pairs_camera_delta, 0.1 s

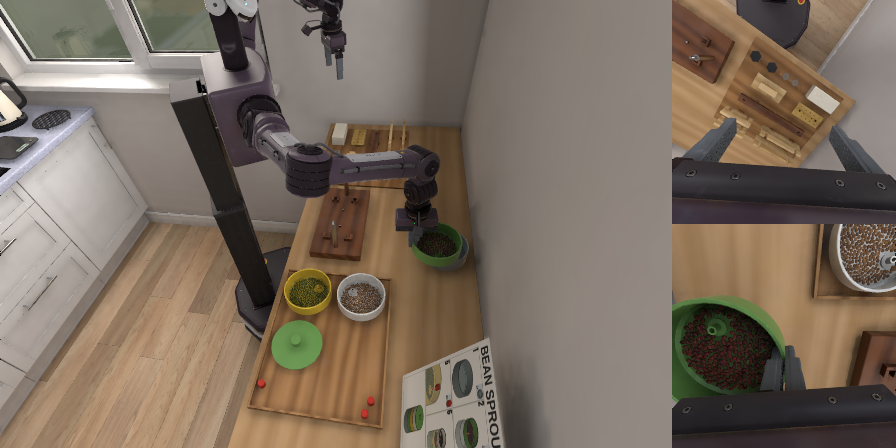R 226 54 1058, 6 68 73, -100 1 8, 2. L -6 -546 1268, 6 68 73, -33 -68 66, 110. Base. Camera 956, -7 -68 -73

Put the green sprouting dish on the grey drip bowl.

R: position x=+22 y=-15 z=+16 rotation rx=+0.4 ry=+1.0 rz=+0.3 grip=-2 | L: position x=+1 y=+0 z=+0 | base forward=+0 left=+0 turn_left=+0.0
